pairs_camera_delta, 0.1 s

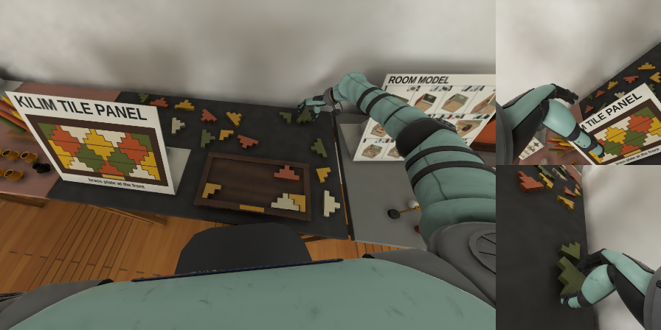R 258 -215 726, -1 47 88, -83 -50 26, 47, tips 13 9 105, 18 68 106, 3 69 105. L -395 -173 212, -1 47 88, 8 88 -46, 81, tips 13 10 103, 18 -89 104, 3 -90 105. Base. Head -5 56. Camera 569, 1 -47 -88

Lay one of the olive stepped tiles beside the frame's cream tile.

R: position x=-10 y=+1 z=-26 rotation rx=-0.1 ry=+0.9 rz=+1.8 grip=-15 thumb thumb_x=+3 thumb_y=+34 thumb_z=-9 index index_x=+0 index_y=-22 index_z=-5 middle middle_x=+1 middle_y=-12 middle_z=-3 | L: position x=+0 y=+0 z=+0 rotation rx=+0.0 ry=+0.1 rz=+0.0 | base forward=+0 left=+0 turn_left=+0.0
